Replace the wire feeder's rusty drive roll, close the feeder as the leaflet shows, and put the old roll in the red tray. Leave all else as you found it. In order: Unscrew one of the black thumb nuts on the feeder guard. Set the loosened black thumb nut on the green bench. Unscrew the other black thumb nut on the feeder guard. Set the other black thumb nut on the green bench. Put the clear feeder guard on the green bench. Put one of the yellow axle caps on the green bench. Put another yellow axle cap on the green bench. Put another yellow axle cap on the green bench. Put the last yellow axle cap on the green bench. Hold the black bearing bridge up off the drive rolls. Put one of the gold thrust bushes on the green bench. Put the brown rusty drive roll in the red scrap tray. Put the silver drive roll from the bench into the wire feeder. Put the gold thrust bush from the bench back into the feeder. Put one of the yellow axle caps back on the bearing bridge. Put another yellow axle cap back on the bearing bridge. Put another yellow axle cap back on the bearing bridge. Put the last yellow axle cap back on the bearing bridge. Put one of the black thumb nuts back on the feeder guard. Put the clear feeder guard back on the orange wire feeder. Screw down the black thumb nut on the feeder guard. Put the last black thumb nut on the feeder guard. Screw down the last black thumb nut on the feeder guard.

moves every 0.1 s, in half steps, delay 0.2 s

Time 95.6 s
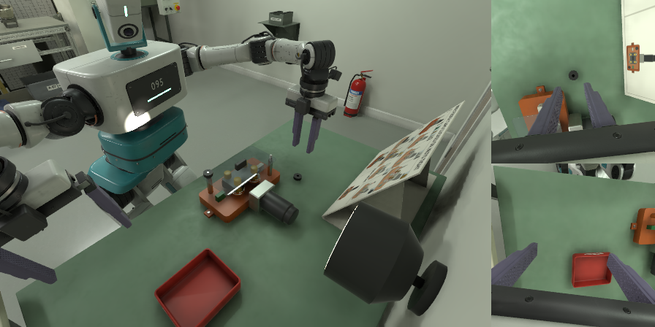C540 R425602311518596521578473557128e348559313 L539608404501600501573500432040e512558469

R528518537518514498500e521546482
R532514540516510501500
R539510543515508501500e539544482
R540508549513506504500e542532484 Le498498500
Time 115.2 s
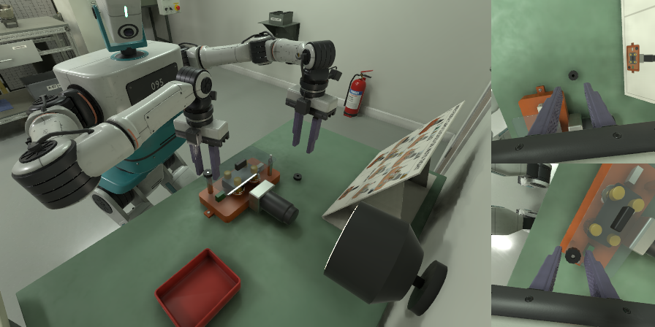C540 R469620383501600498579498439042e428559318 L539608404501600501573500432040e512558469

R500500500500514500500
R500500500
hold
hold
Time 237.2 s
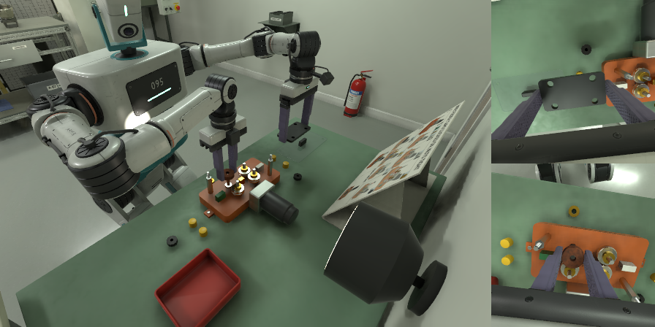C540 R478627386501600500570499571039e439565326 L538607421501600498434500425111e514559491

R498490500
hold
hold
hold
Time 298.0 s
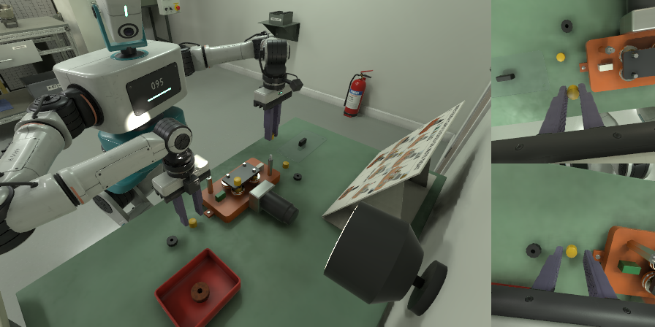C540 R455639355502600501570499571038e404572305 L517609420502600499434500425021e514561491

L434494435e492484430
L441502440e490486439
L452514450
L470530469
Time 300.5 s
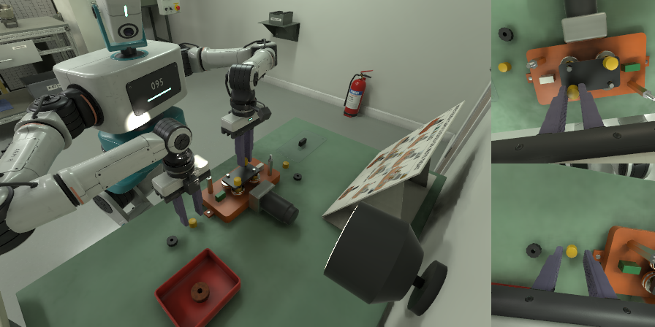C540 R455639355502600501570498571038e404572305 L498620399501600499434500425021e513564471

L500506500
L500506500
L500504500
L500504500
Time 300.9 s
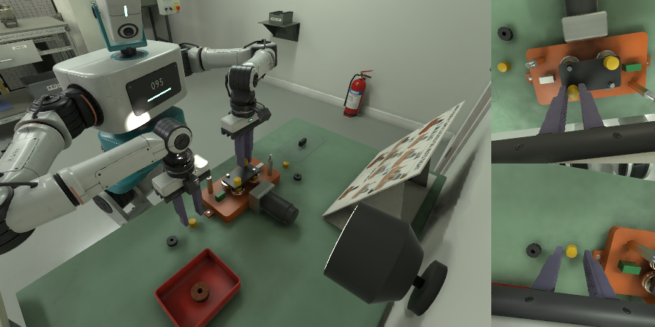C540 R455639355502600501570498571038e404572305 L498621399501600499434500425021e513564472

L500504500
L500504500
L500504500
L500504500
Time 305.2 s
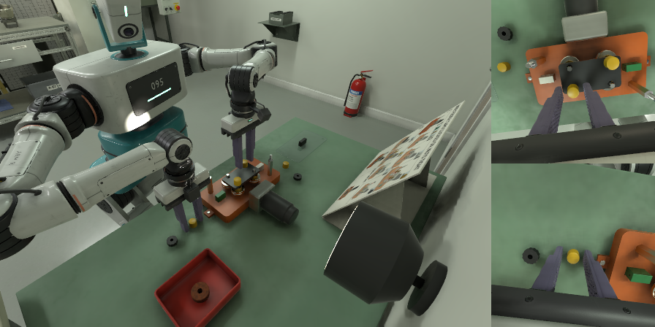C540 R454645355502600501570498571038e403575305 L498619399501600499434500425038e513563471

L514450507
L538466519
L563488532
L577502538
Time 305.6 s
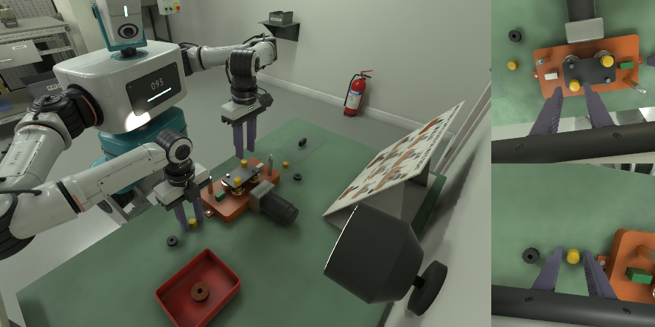C540 R454645355502600501570498571038e403575305 L500609400502600498434500425038e513559474

L581508539
L581512541
L582514543
L579526539
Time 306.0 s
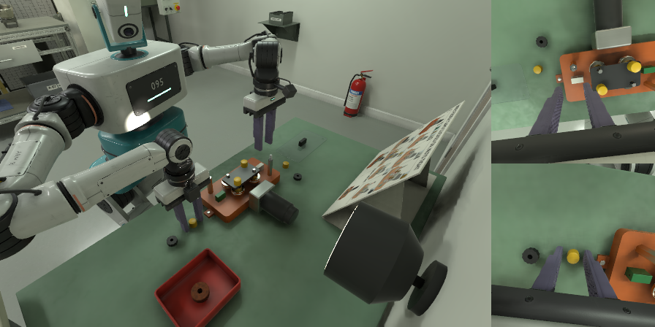C540 R455645355502600501570498571038e403575305 L517609409501600498434500425038e514561483

L568540534
L543556522
L521564512
L505564505
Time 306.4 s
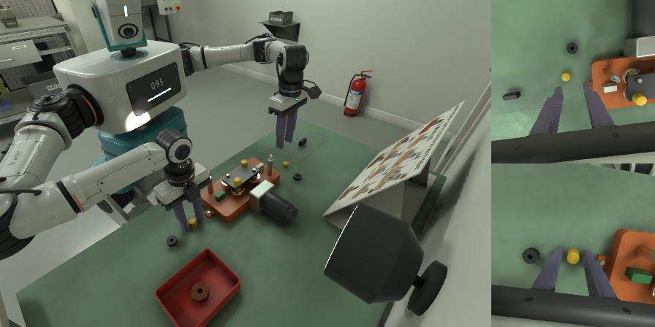C540 R455645355502600501570498571038e403575305 L533617417501600499434500425038e515566490

L500554502
L500540498
L500530498
L498518498
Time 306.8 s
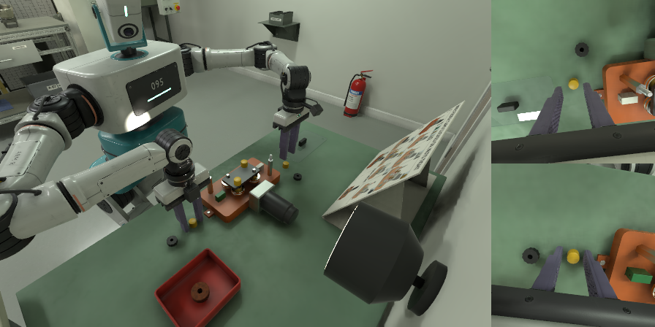C540 R455645355502600501570498571038e403575305 L534630418501600499434500425038e515571491

L500510500
hold
L500500500
hold
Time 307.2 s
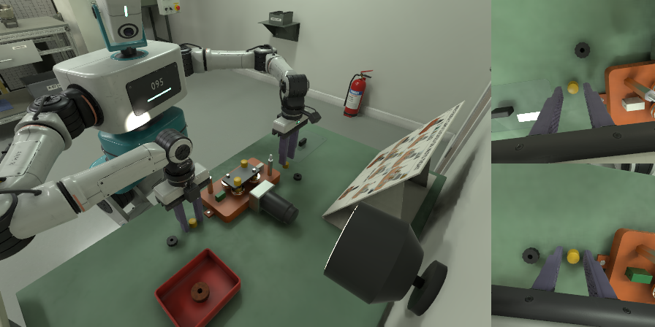C540 R455645355502600501570498571038e403575305 L534633418501600499434500425038e515573491

hold
R500500500500500500462
hold
hold
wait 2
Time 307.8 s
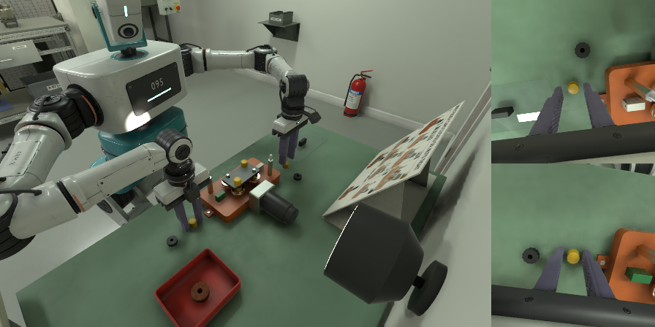C540 R455645355502600501570498571021e403575305 L534633418501600499434500425038e515572491

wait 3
R500492500
R500484500
R500474500
R500462500
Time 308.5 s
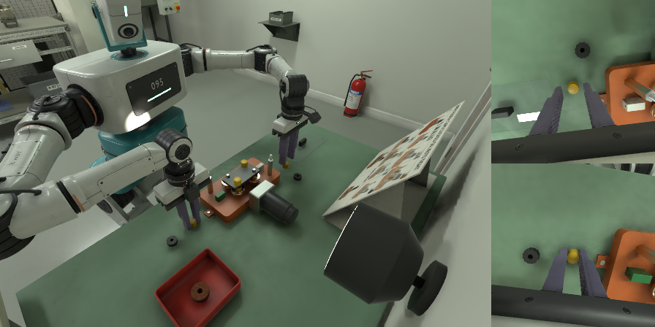C540 R455644355502600500570498571021e403574305 L534633418501600499434500425038e515572491

R500448500
R500438500
R500428502
R505422507
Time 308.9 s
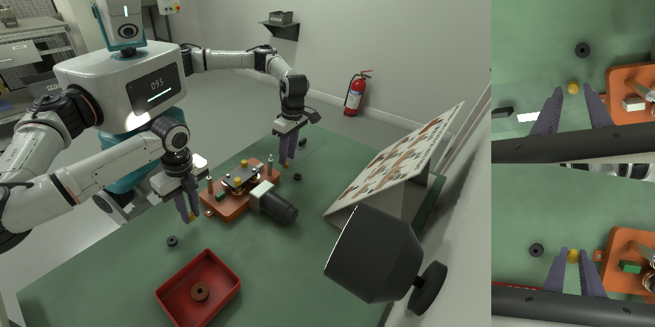C540 R454634355502600500570498571021e403570305 L534633418501600499434500425038e515572491

R520428527e542462516
R536442548e564460526
R549464564e581468537
R557482572
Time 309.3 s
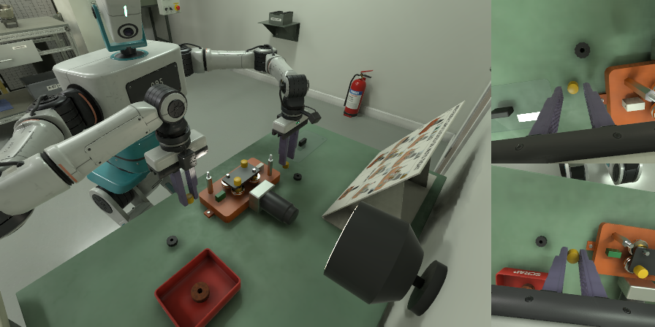C540 R457618359502600501570498571021e412562308 L534633418502600499434500425038e515572491

R560492578
R558494576
R550500568
R541512555
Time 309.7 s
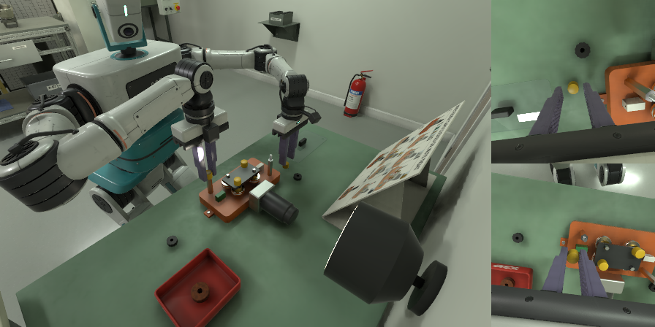C540 R470614375501600500570499571021e431558320 L534633418502600499434500425038e515572491

R527530531
R511542512
R503540504
R500532500
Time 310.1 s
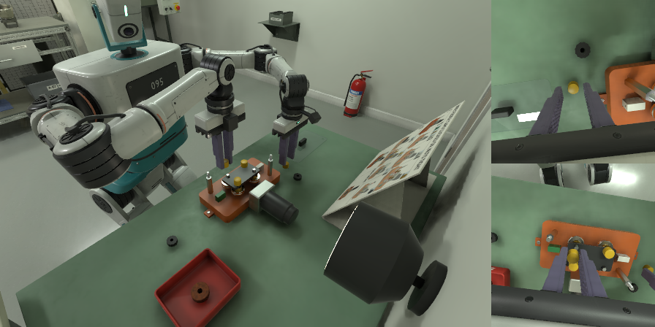C540 R478618385501600500570499571021e438560326 L534633418501600499434500425038e515572491

R502518498
R500508500
R500502500
hold
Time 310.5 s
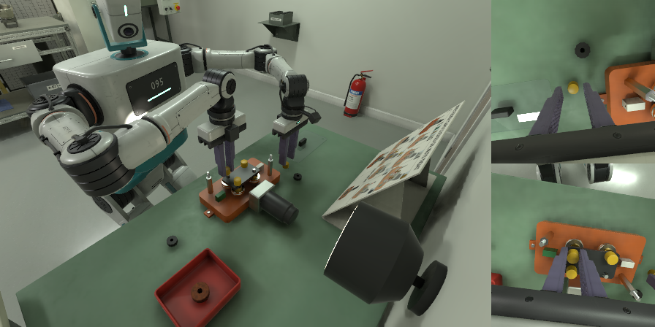C540 R478624385502600501570498571021e438563325 L534633418501600499434500425038e515572491

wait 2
R502500502
R503500504
hold
R500502502
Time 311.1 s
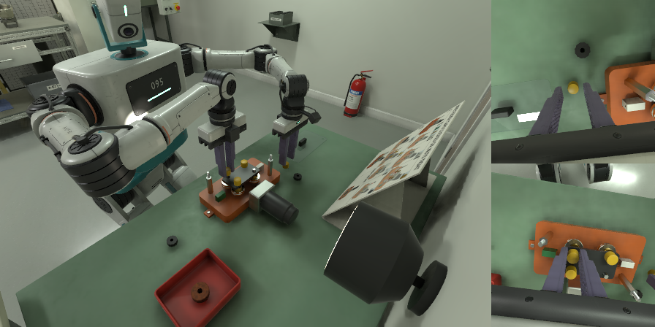C540 R478624386502600501570498571021e438563326 L534633418501600499434500425038e515572491

R500504502
R500504500
R500504500
R500504500
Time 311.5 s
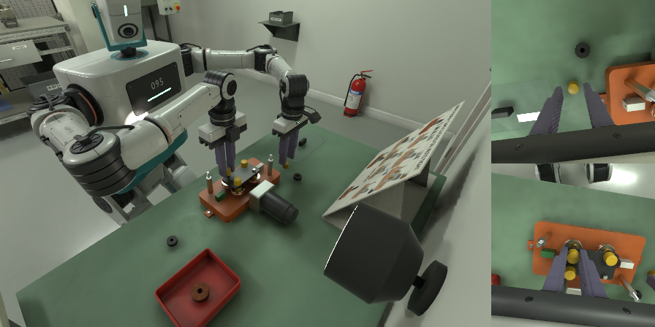C540 R478625386502600501570498571021e438563326 L534633418501600499434500425038e515572491

R500504500
R500504500
hold
R500504500
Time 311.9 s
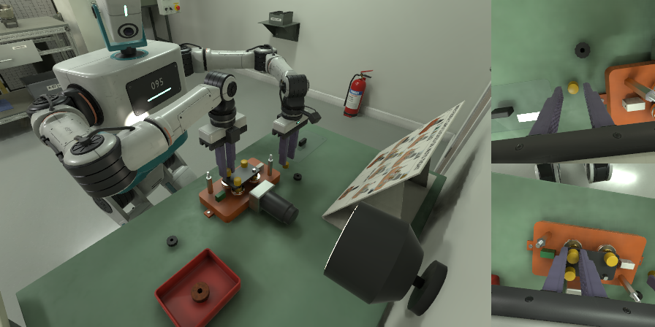C540 R478626386502600501570498571021e438564326 L534633418501600499434500425038e515572491

R502504500
R500504500
R500504500
R500504500
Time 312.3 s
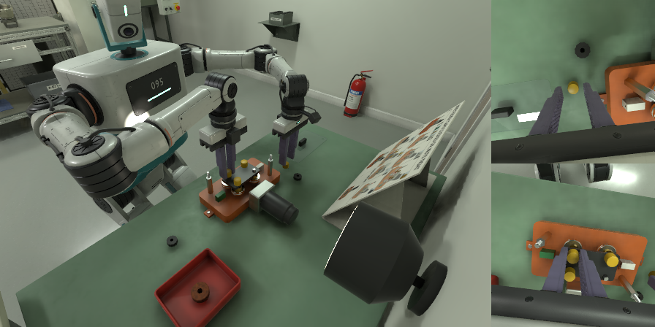C540 R478626386502600501570498571021e439564326 L534633418501600499434500425038e515572491

R500504500
R500504500
R500504500
R500504500
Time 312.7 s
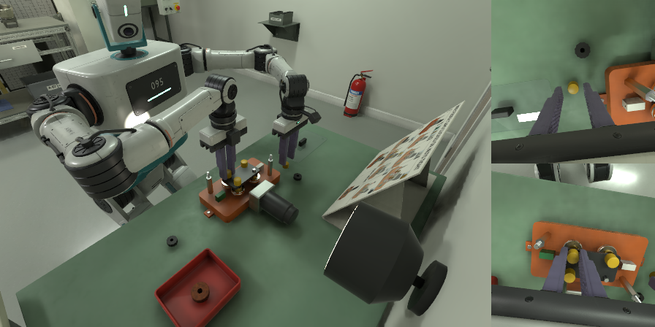C540 R478627386502600501570498571021e439565326 L534633418501600499434500425038e515572491

R500504500
R500506500
hold
R500508500
R500510500
R500500500
hold
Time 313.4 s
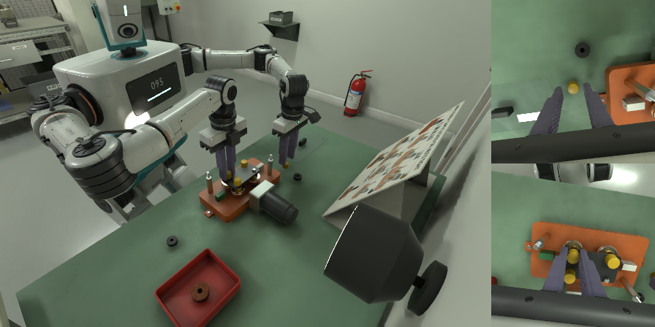C540 R478628386502600500570498571021e439565326 L534633418502600499434500425038e515572491

hold
hold
hold
hold
hold
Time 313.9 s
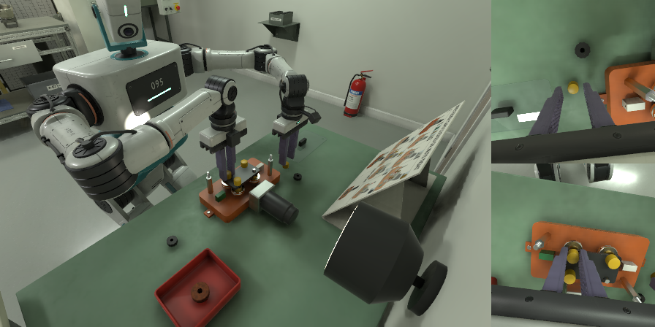C540 R478628386502600501570498571021e439565326 L534633418501600499434500425038e515572491

hold
hold
hold
R500496500
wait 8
R500500500
hold
hold
hold
R500500500500500500523 L500502500
L500506500
L500510500
L500514500
L500518500
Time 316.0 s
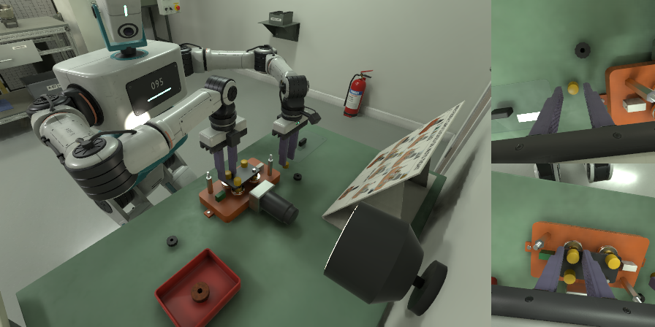C540 R478628386502600501570498571044e438565326 L534634418501600499434500425038e515573491

R500498500 L500518500
R500490500 L500516500
R500480500 L500512500
R500470498 L500506500
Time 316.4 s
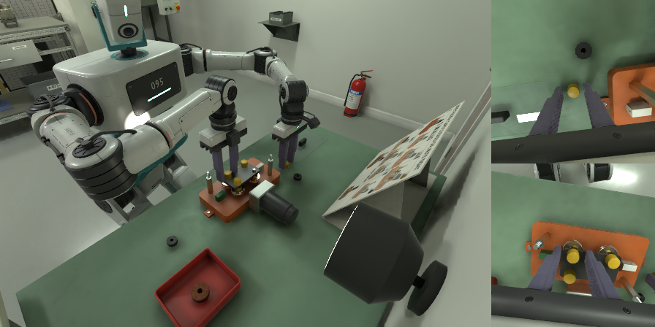C540 R478627386502600501570498571044e438565326 L534638418501600499434500425038e515575491

R500460498 L500502500
R497450494 L500502500
R487448486
R470466463
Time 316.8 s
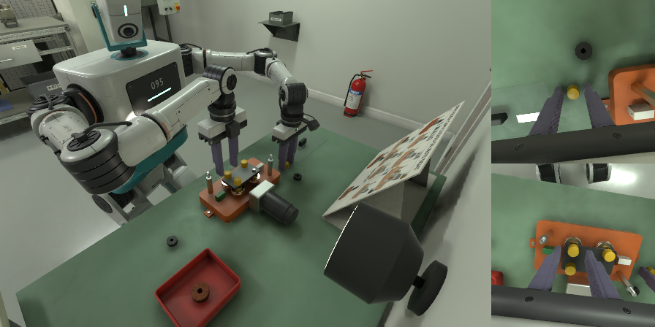C540 R478618385502600501570498571044e438560326 L534639418501600499434500425038e515575491

R455488439
R445500427
R440504422
R441506420
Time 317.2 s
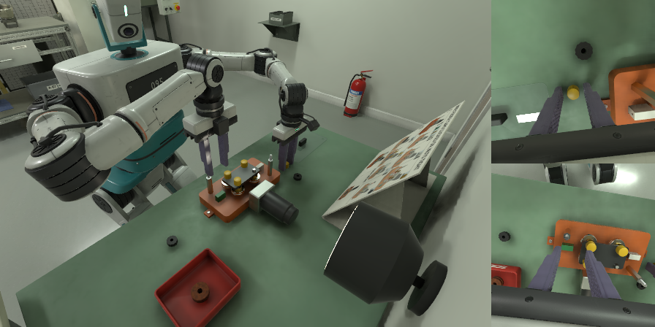C540 R469614374502600501570498571044e427560317 L534639418501600499434500425038e515575491

R443506417e410512457
R441506418e403510462
R439508418e400510471
R441520420
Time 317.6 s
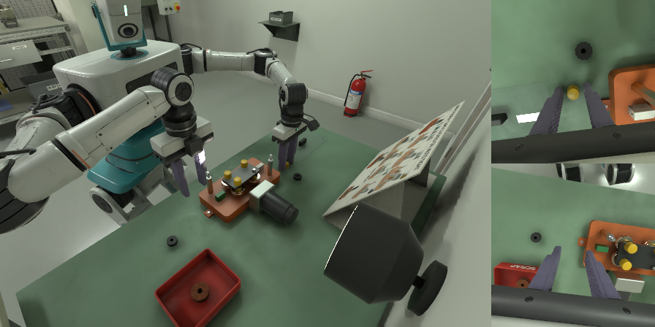C540 R456615355502600501570498571044e405563306 L534639418501600499434500425038e515575491

R447536427
R464556450
R483568477
R495566493
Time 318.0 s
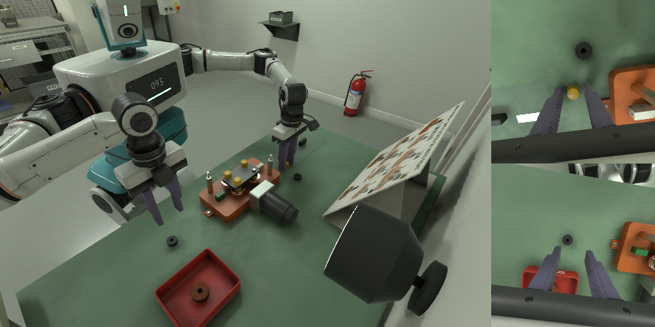C540 R445623340502600501570498571044e385569303 L534639418501600499434500425038e515575491

R500558498
R500544502
R500532502500500500500
R500518502
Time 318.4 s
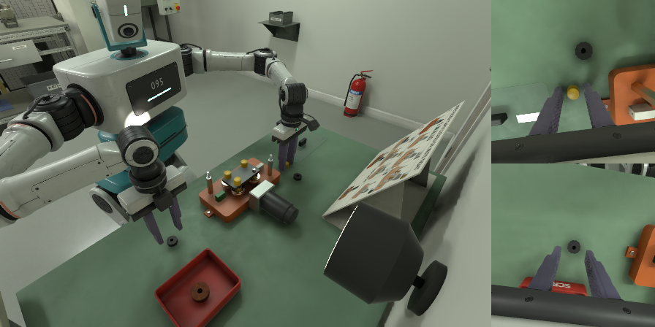C540 R444636339501600501570498571044e383573303 L534639418501600499434500425038e515575491

R500510502
hold
hold
hold
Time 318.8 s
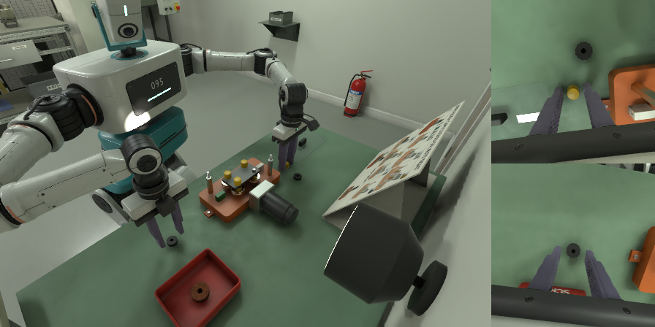C540 R444639340501600501570498571044e383574303 L534639418501600499434500425038e515575491

L500500500500500500462
hold
hold
hold
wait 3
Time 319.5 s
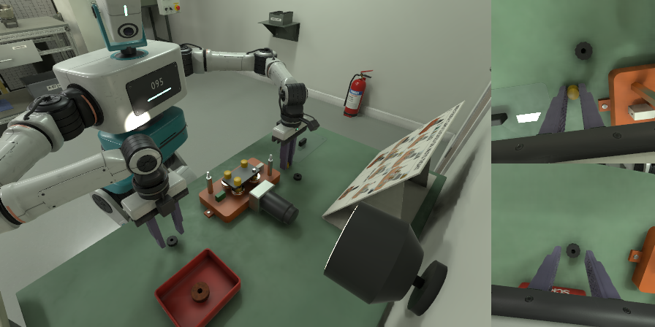C540 R444639340501600501570498571044e383574303 L534639418501600499434500425021e515575491

hold
L500492500
L502484500
L502472500
L500462498
L498450500
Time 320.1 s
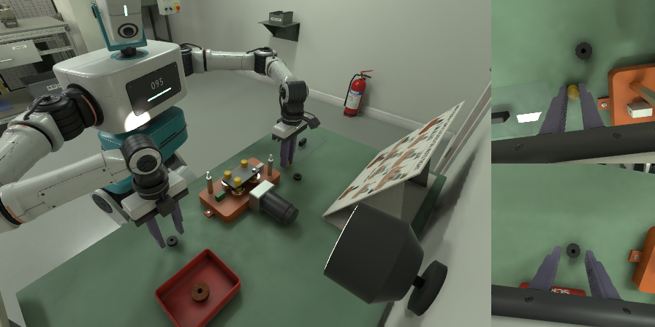C540 R444639340501600501570498571044e383574303 L535636418502600499434500425021e515574491

L498440500
L498428498
L493420493
L473426477
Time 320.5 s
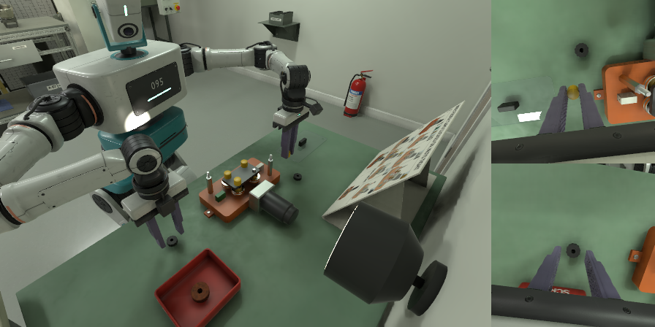C540 R444639340501600501570498571044e383574303 L534622418502600498434500425021e515568490

L453440460
L439464447
L433484438
L430492434
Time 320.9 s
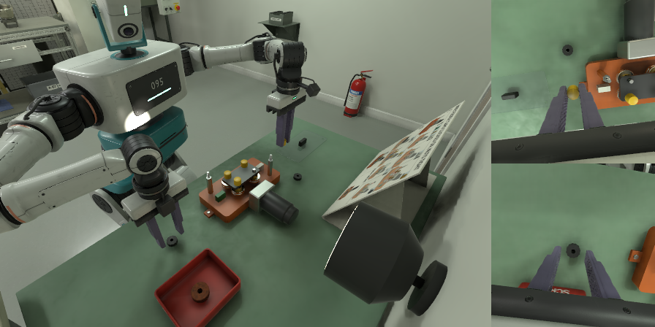C540 R444639340501600501570498571044e383574303 L525609410502600499434500425021e514561482

L430494436
L438500445
L448508455
L466526472
